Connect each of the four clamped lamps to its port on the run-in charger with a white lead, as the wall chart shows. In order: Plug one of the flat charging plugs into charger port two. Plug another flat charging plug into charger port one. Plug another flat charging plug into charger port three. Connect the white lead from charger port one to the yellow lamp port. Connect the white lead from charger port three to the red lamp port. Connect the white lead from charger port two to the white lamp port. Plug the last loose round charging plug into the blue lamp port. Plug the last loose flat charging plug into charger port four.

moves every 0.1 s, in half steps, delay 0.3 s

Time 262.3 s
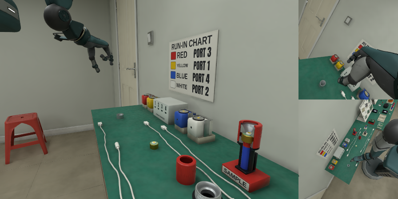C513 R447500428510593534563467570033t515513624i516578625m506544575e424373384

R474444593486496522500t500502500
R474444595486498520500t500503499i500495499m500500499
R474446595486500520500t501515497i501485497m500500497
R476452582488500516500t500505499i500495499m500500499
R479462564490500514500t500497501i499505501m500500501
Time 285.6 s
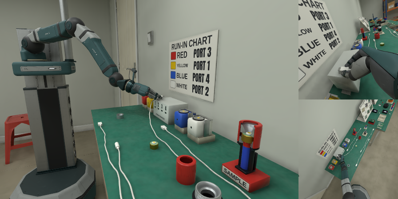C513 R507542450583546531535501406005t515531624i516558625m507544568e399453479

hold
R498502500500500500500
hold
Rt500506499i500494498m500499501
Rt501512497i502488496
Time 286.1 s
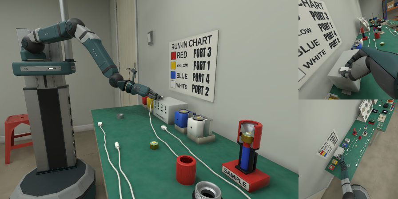C513 R507542450583546531535500406006t516531624i516559626m507544568e399454479

Rt502520493i504480492m500500499
Rt502528489i505472487m500500497
R498498496t502527489i504474487
R487488485500502502500t501521493i501479491m500500497
R472478472500504502500t501516495i502485494m500500497
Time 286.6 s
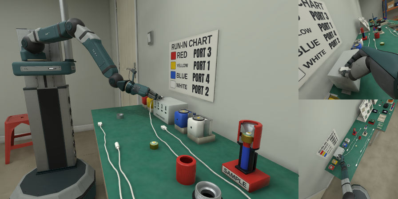C513 R507543450583546531535501406004t516532624i518558625m507544568e399454479

R459478459498506504500i497484494m500501498
R447488452498508506500t507515495i493485493
R444496446498510506500t508515495i500484493m500501499
R444502446498510506500
R455524457500508504500t502517495i502485495
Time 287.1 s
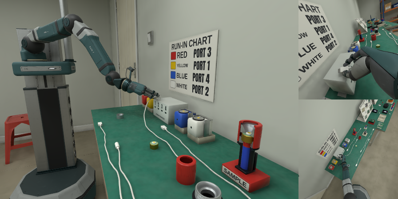C513 R501539443583548528532500405004t512532624i516558626m507544563e396447476

R468544468500506504500
R485556483
R498550494t500516495i503484494
R502532500
hold
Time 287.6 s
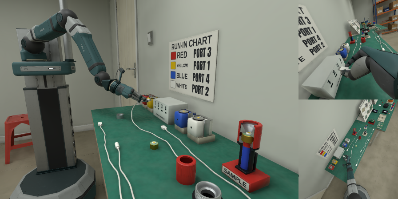C513 R489545432583552522525501403005t518532624i516558626m507545562e394448470

hold
hold
hold
hold
hold
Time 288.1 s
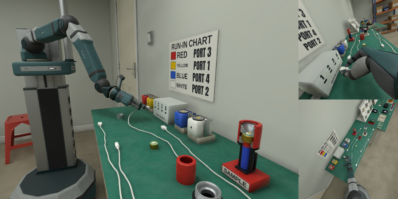C513 R489551432583552522525501403005t517532624i516558626m507545562e395452470

hold
hold
hold
Rt499515495
R504500500500498502500
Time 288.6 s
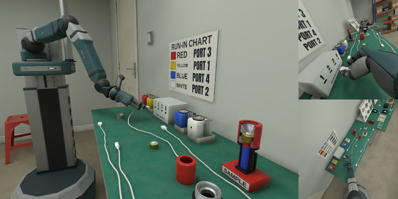C513 R489551432583552522525501403005t517532624i516558626m507545562e395452470

R516504505497496508500
R527508510497492514500
R533508512497492514500
R531506510499494512500t501518494i503481492
R526504508500496506500t501515495i502483493
R520502505500496502500
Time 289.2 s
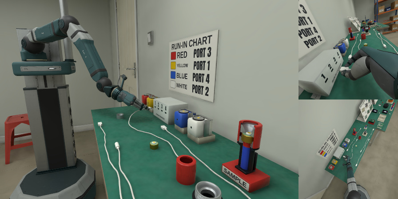C513 R493552434578557524529501404005t516532624i516558626m507545562e396454471

R516500505t501516495i503484494
R512498505
R512498503
R510498503
Rt503519494i503482493
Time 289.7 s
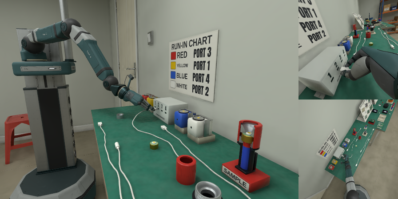C513 R499553436575561526532502405005t516531624i516558625m507545562e397456473

Rt505522492i503478490
Rt506525490i504475488
Rt507528488i502471485
Rt509531486i501468482
R500502502t511533485i505467482
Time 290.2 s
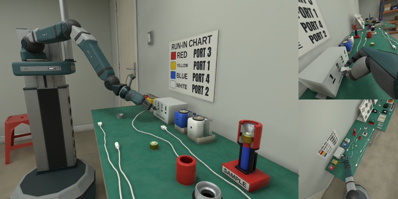C513 R500553435575560527532502405003t512533624i522557626m507545562e397457473

R490502497
R480502493500502500500
R471502488500504500500t510531486i506470485
R467500488t506525490i504477490
R467500488500504500500t503517494i503484494m500501499
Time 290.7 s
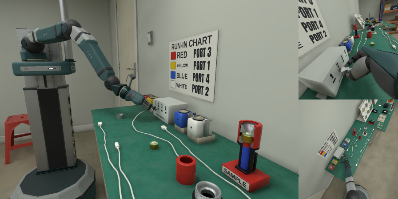C513 R499553436575561526532502405004t514532624i516557625m507545562e396456472

R471500490t500515495i502485494
R482500495i502484494
R494498498m500499501
R500500498500500500500
hold
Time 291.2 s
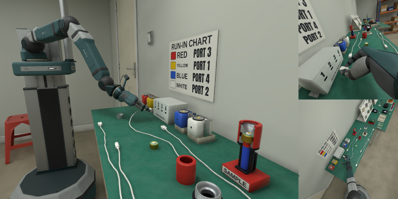C513 R491553433576561524529502404005t519532624i516558626m507546562e395452470

hold
hold
Rt499515495
hold
hold
R514498505497496508500
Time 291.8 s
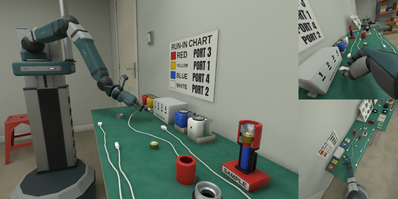C513 R491553432576561524529502404005t519532624i516558626m507545562e395452470

R529498510495492514500
R535498512495490512500t499517494i503482493
R529500510498494506500t499515495i503484494
R522500508
R518500505500498502500
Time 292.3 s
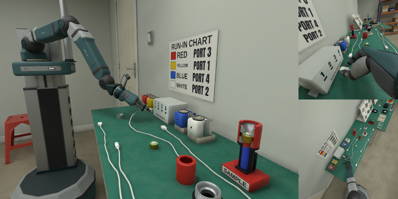C513 R495553434571565526532502405005t518532624i516558626m507545562e396453471

R514498505
R512498505500498500500
R508500503
Rt502519494i503480492
Rt503522492i504477490
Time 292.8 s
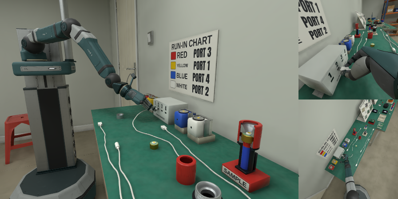C513 R500553435569567527535502406005t516532624i516558626m507545563e397456473

Rt504526490i505474488
R502500502t505531487i506470484
R492500497500502498500t506534484i507467481
R478500492
R471500490500504500500t506531486i506470484
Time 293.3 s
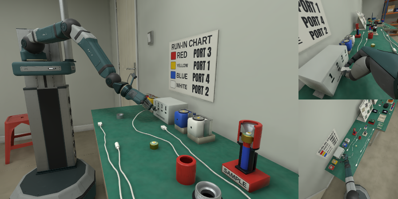C513 R500553435569567527535502406004t514532624i516558625m507545563e397456473

R469496488t504524491i504477489m500501499
R471500488500504500500t504517495i503484494
R473500490t503515495i502485494
R482500495
Rt503516495m500499501
